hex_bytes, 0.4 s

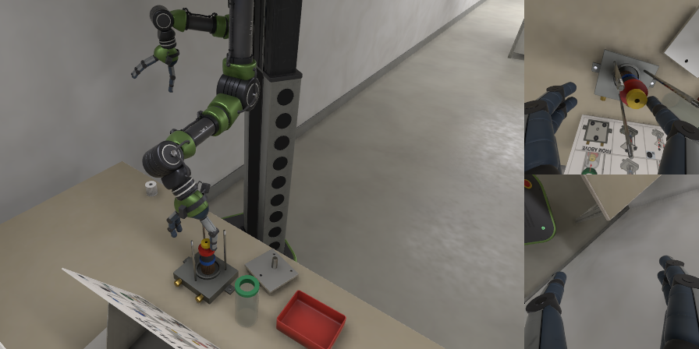R -391 610 1399, -48 85 -20, -79 -52 -33, 126, tips 0 -75 146, 12 74 147, -12 74 147. L -151 746 722, 0 100 0, 89 0 -45, 98, tips 0 58 146, 12 -57 147, -12 -57 147. Base. Camera 882, 2 59 80, 100 -4 0

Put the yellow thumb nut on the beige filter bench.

8008008008008008000008008008008008008008008008008098B28088008008007AF80076380180089D7FF80089D7FF800800800
